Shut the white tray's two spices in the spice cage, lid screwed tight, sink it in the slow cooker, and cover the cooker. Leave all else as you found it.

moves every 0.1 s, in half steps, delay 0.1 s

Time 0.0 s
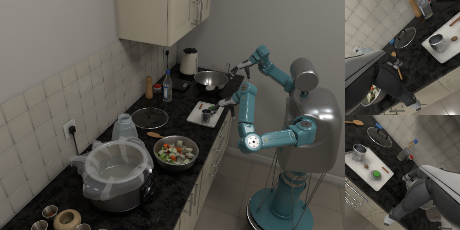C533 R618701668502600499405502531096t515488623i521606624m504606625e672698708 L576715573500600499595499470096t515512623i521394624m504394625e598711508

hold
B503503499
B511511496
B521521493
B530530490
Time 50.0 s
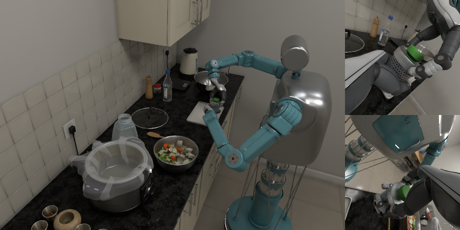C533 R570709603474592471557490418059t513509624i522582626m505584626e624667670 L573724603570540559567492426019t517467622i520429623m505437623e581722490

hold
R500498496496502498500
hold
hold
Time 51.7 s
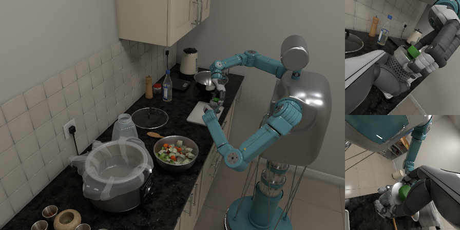C533 R570710602475592471526477406059t513508624i522581625m505584625e631669677 L573724603571540558566492425019t514467622i521428623m505439622e580722491

R498498500490520493500t511544489i498475495
Lt504474490m500502500
hold
hold
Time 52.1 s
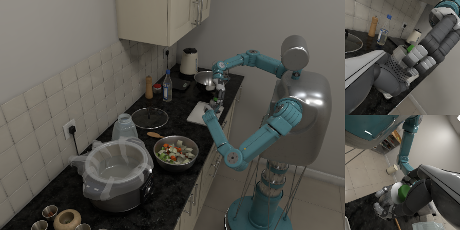C533 R570709602476592470513472405059t514508624i522581625m504584625e634669678 L573724603571540558566492425017t513465621i522428623m505439622e580722491

Lt503479493i500510499
Lt501493498i500503500m500501500
L500500500t499500500i500499500m500499500
Lt499500500i500499500
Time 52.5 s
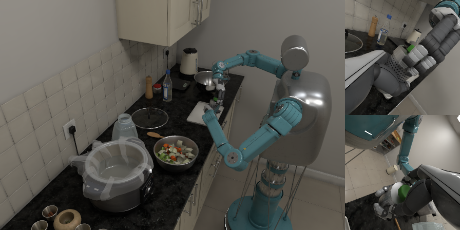C533 R570709602475592469513472405059t516508624i522582625m504584625e634669678 L573724603571541558566492425020t514468622i522427623m505438623e580722491

Lt500499500i500498500m500498500
Rt503543489i499474495 Lt500499499i500499500m500497500
R502500500 Lt501505500i500495501m500491501
Rt497542490i500475495m502490498 Lt501516502i499486502m500483502
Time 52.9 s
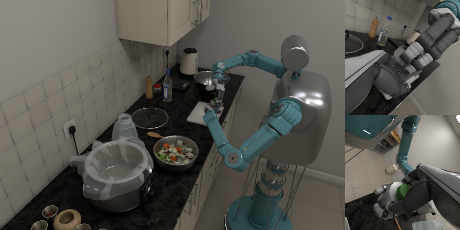C533 R569709602475592469512471405058t525509624i520582625m503581625e634669679 L573724603570541559567493426026t513471622i522424623m505436623e580722491

Lt502526502i499478501m500479502
Rt495541490 Lt503533500i499480500m500478501
Lt501523500i500486500m500480501
Lt500511500i500495501
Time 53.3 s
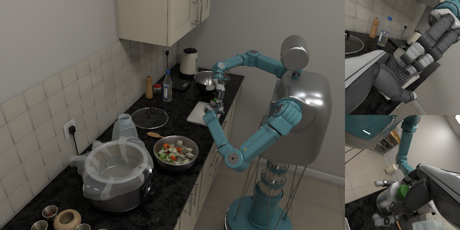C533 R570709602476592469512471405059t521509624i520582625m503582625e634669679 L573724603569541559567494426078t515500624i521402625m505412625e581723491

Lt499501501i500498501
Rt498541490m501487497 Li500502501
Li500503500
L500500500i500501499
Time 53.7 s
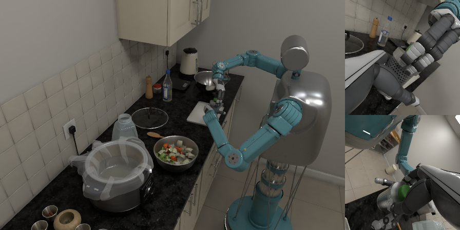C533 R570709602476592469512471405059t519509624i521582625m503583625e634669679 L573724603569541559567494426090t515505624i521399626m505402626e581723491

Li500501499
L498500500i500500499
R500498500t499541490m502486497 Li500501500
hold
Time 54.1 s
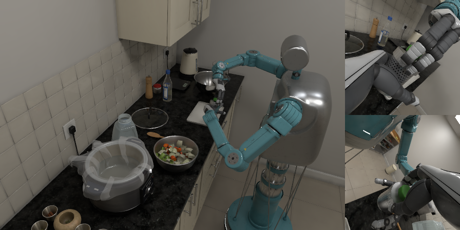C533 R570709602476592469512471405059t517509624i521582625m503583625e634669679 L572725603570541559567494426089t515505625i521401625m505402626e581723491

L498498498
L491492489
L479486480
L466480470
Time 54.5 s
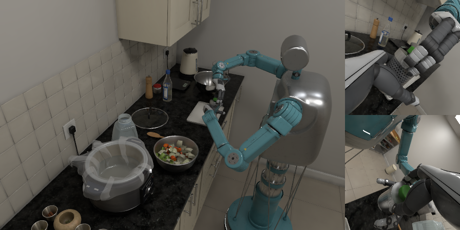C533 R570709602476592469512471405059t515509624i521582625m504584625e634669679 L571723602569541559567494426088t515505625i521402625m505402626e580722490

R500498500502498500500t502542490i499473495 L455474461
R502494504506482506500 L449470454498500502500
R503490508511462513500 L447466450496498504500t500498500i500504500m500502500
R503484512519442517500 L450460444487492513500t500493500i500509500m500508500
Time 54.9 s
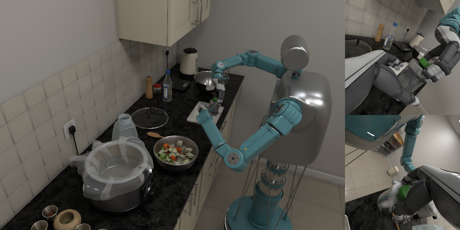C533 R570709602476592469521474406059t515509624i522582625m504584625e633669678 L562718593569542559567493426088t515505625i521402625m505402626e578718486

R505478514525426522500 L456454437476486524500t500489500i500513500m500511500
R507472519528412524500 L463450433466482534500t500490500i500513500m500511500
R508468523531406522500 L468450436461480537500t500490499i500506500m500511499
R508466525531402522500 L470450438461480539500t500491500i500506500m500505500
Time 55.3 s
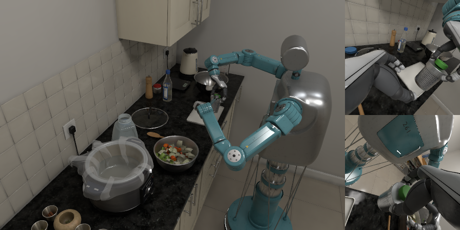C533 R571704606477593473571497430059t515509624i522582625m505584625e624665670 L552709580552565556576494435065t515494625i521416625m505413626e573706476

R508466527529402520500 L470450438461480539500t500497500i500503500m500505500
R510464527529402518500e476432444 L472452436461478539500i500501500m499500500e487462489
R510464527529400518500e492404449 L472452438461478537500t501493500i500505500m500504500e482442493
R510464527527400518500e505398454 L472454440459480537500t500499500i500501500m500501500
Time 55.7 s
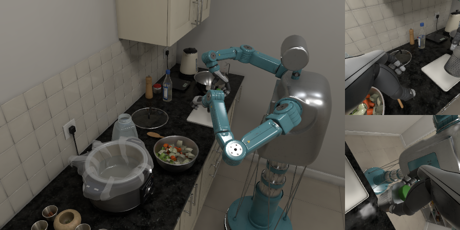C533 R573698612482596477598517494059t514509624i522582625m505584625e616654658 L544700566522589540586501449056t515489625i521419625m504418625e569694471

R510464527525400514500e517406461 L470454440459480537500t500495500i500504500m500503500
R508466529523400512500e528412470 L474460446464482534500t500501500i500498500m500499500
R508466529521400512500e535424484 L479466454470484530500
R510464527519400509500e540442503 L484476469478488523500m500499500
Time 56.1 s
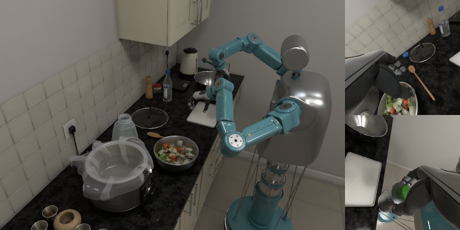C533 R575691618487598482573522564059t514509624i522582625m505584625e618635649 L537690553494599515591512460050t515485625i521421625m504420625e566682471

R510464527519398509500t504542490e554432504 L489484481485492515500
R508466527518398507500e565434513 L495492492
R510466529518398505500e566458533 L498496496496500502500
R510466527516398503500e564484555 L500500500
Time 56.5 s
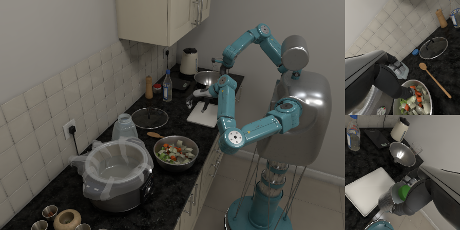C533 R577684624492599488508513599059t514509624i522582626m505584625e629621650 L535687548484599506592517464052t515486625i521420625m504419625e564679472

R510466527514398501500e567498567
R508468525512398499500e567518579
R508468523510400499500
R507474521508404499500
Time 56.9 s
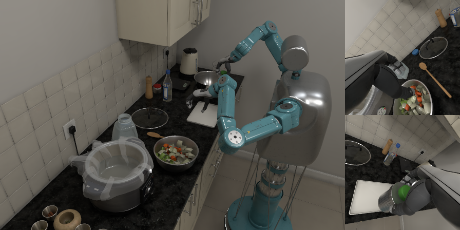C533 R579677629498600494438503579059t514509624i522582626m505584625e643620664 L535687548484599505591517463052t515486625i521420625m504419625e564679472

R505478518506410498500
R505484514506426498500
R503488510504444498500t505543490m500485497
R502494504502470498500 L500500498
